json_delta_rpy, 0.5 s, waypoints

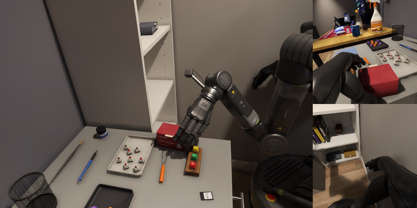R 303 43 316, -26 46 -85, 96 17 -21, 96, tips 15 -12 123, 21 106 124, 4 106 125, -13 107 122, -28 104 102. L 215 596 363, 17 55 -82, 69 -66 -30, 84, tips 15 3 124, 21 -96 125, 4 -97 125, -13 -97 122, -28 -95 107. Camera -248 901 808, 77 -38 -51, -49 -87 -10

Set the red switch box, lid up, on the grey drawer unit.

{"right": {"position": {"x": 0.4, "y": 0.1, "z": -0.2}}, "left": {"position": {"x": 40.4, "y": -3.7, "z": 69.2}, "rotation": {"roll": 8.7, "pitch": -0.9, "yaw": 5.7}, "thumb": {"thumb_x": 0.5, "thumb_y": 0.3, "thumb_z": -0.1}, "index": {"index_x": -0.1, "index_y": 0.5, "index_z": -0.1}, "middle": {"middle_x": 0.0, "middle_y": -0.2, "middle_z": 0.0}, "ring": {"ring_x": 0.1, "ring_y": -0.2, "ring_z": 0.0}, "little": {"little_x": -0.3, "little_y": -1.7, "little_z": -0.8}}}
